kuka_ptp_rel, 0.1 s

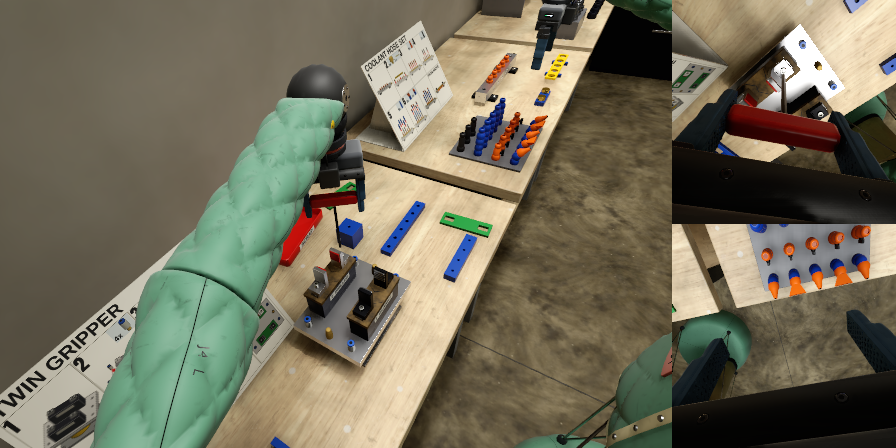R joints 28 99 0 107 -73 114 -161, 513 -671 318, 0 0 -100, 0 -100 0, 110. L joints 118 29 -96 102 -65 93 18, 699 5 282, -1 0 -100, -81 -59 0, 83. Torso joints 480. Base. Camera 376 408 738, 45 -56 -70, -83 -54 -11

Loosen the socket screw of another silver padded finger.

L: PTP_REL {A1 -1.06, A2 -0.02, A3 1.41, A4 -0.01, A5 -0.74, A6 1.01, A7 -11.32}
L: GRIP(60.1)
